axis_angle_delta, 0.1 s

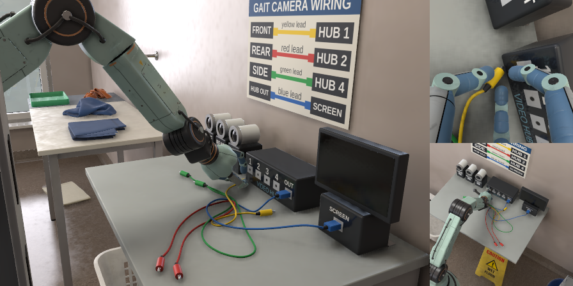R 703 67 26, 75 25 -61, 57 -72 39, 21, tips 0 -19 147, 16 9 146, -16 9 146. Base. Camera 166 -791 427, 45 84 -29, 88 -47 0

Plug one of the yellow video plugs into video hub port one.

position: 0.0 0.1 -0.6; rotation: -0.28 -0.53 -0.80 0.1; gripper: 2.1; thumb: 0.0 0.0 0.0; index: 0.0 0.0 0.0; middle: 0.0 -0.1 0.0
base: 0.0 0.0 0.0
